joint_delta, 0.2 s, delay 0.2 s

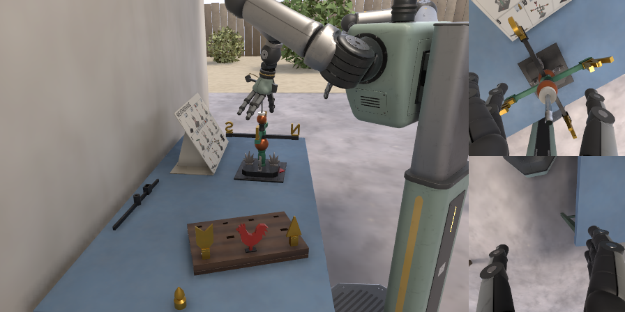R joints 133 62 -130 115 -81 17 97, 460 -372 273, 0 0 -100, 76 65 0, 126, tips 0 -75 145, 23 74 147, 0 74 147, -23 74 147. L joints 121 18 -118 108 -65 11 -88, 538 78 258, 20 2 -98, 10 -99 0, 126, tips 0 75 145, 23 -102 129, 0 -73 146, -23 -103 129. Torso joints 725. Base. Camera -440 1050 609, 71 -60 -36, -65 -76 -2

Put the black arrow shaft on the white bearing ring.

Rr500500500 L545508527494468554488482t500493502i500500501m500512503r500502502 B500500500
